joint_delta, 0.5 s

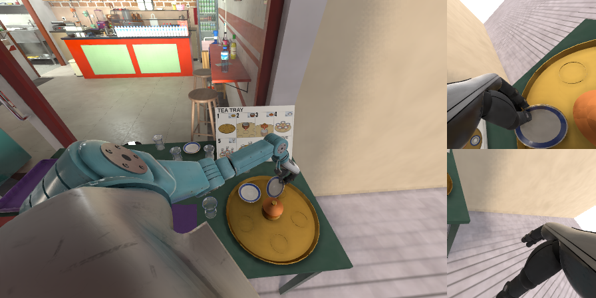R joints 3 31 -3 137 23 -95 24, 383 -277 211, 0 0 -100, 100 0 0, 96, tips 15 -12 123, 21 106 124, 4 106 125. L joints 38 20 -21 66 40 -69 -24, 561 253 85, -12 8 -99, -84 52 14, 0, tips 15 -39 124, 21 -52 125, 4 -53 125. Torso joints 429. Base. Head 52 42. Camera 85 66 673, 46 59 -67, 79 -62 0

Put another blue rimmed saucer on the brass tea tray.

L529471491418495541475500t500491497i499504499m500502500 B500500500
